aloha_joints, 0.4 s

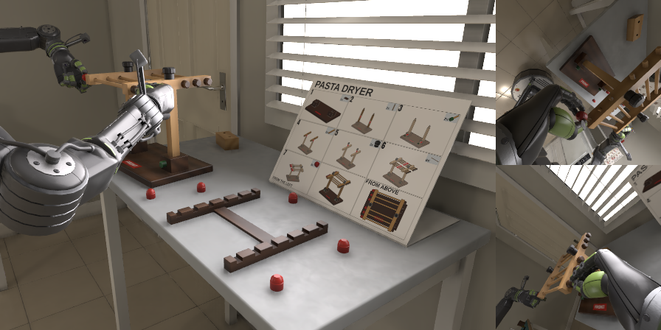R joints 50 39 -58 98 116 -14 35, 535 11 253, -12 99 -1, 99 12 0, 0, tips 15 44 123, 24 50 125, 5 48 124, -10 43 56, -22 42 51. L joints 77 72 -74 73 137 -82 86, 495 348 255, 8 -100 -2, -17 -3 98, 13, tips 17 -33 123, 24 -61 125, 5 -61 125, -10 -43 56, -22 -42 51. Torso joints 473. Base. Camera 190 -918 401, 54 77 -33, 82 -57 0
[1.349, 1.265, -1.294, 1.275, 2.387, -1.431, 1.508, 0.13, 0.017, -0.033, 0.123, 0.024, -0.061, 0.125, 0.005, -0.061, 0.125, -0.010, -0.043, 0.056, -0.022, -0.042, 0.051, 0.873, 0.672, -1.016, 1.707, 2.018, -0.237, 0.617, 0.00, 0.015, 0.044, 0.123, 0.024, 0.050, 0.125, 0.005, 0.048, 0.124, -0.010, 0.043, 0.056, -0.022, 0.042, 0.051, 0.473, 0.000, 0.000, 0.000]

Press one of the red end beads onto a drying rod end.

[1.344, 1.257, -1.290, 1.324, 2.378, -1.391, 1.546, 0.00, 0.016, -0.044, 0.120, 0.023, -0.055, 0.123, 0.005, -0.056, 0.123, -0.010, -0.043, 0.056, -0.021, -0.041, 0.051, 0.867, 0.672, -1.006, 1.704, 2.023, -0.245, 0.610, 0.00, 0.017, 0.061, 0.116, 0.021, 0.041, 0.121, 0.005, 0.041, 0.120, -0.010, 0.043, 0.055, -0.021, 0.041, 0.051, 0.473, 0.000, 0.000, 0.000]
